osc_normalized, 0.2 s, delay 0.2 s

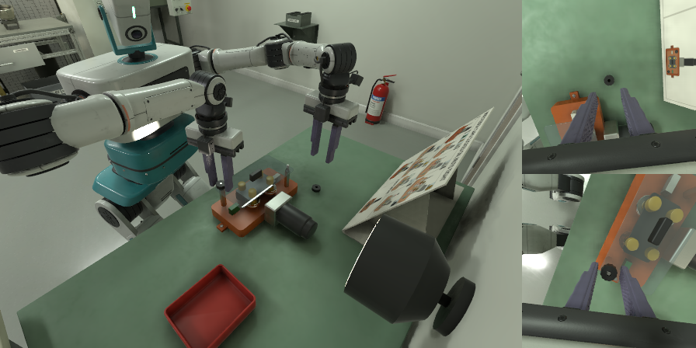R 359 -90 112, 0 0 -100, 100 0 0, 38. L 570 114 142, 0 0 -100, 95 -32 0, 40. Base. Camera 692 -508 575, -35 69 -64, 89 45 -1

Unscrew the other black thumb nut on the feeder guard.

[0.000, 0.000, 0.000, 0.000, 0.000, 0.000, 0.48, 0.000, 0.000, 0.000, 0.000, 0.000, 0.000, 0.37, 0.000, 0.000, 0.000]
